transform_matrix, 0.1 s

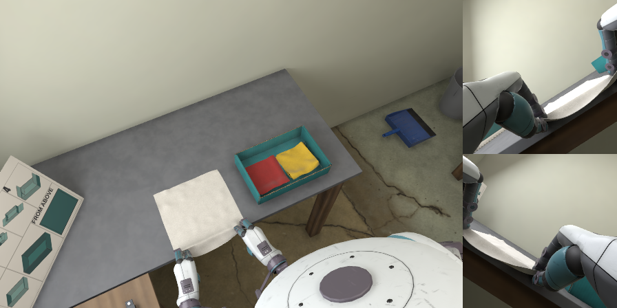R 505 -76 757, 76 4 -65, 65 3 76, 0, tips 21 47 154, 30 65 156, 5 61 154. L 523 130 758, 73 -17 -66, -64 15 -75, 0, tips 22 -45 155, 29 -62 155, 5 -63 155. Base. Camera 112 144 2007, 46 -24 -85, -51 -86 -4
right matrix: -0.045 0.654 0.755 0.505 0.999 0.027 0.036 -0.076 0.003 0.756 -0.654 0.757; gripper: 0.000; thumb: 0.021 0.047 0.154; index: 0.030 0.065 0.156; middle: 0.005 0.061 0.154
left matrix: -0.230 -0.642 0.731 0.523 -0.973 0.151 -0.173 0.130 0.001 -0.751 -0.660 0.758; gripper: 0.000; thumb: 0.022 -0.045 0.155; index: 0.029 -0.062 0.155; middle: 0.005 -0.063 0.155
base: 0.000 0.000 0.000

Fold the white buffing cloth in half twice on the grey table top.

right matrix: -0.045 0.697 0.716 0.511 0.999 0.033 0.030 -0.078 -0.003 0.716 -0.698 0.772; thumb: 0.023 0.061 0.150; index: 0.029 0.054 0.152; middle: 0.006 0.058 0.153
left matrix: -0.230 -0.682 0.695 0.530 -0.973 0.162 -0.163 0.129 -0.001 -0.714 -0.700 0.774; thumb: 0.023 -0.060 0.150; index: 0.029 -0.054 0.152; middle: 0.006 -0.059 0.153
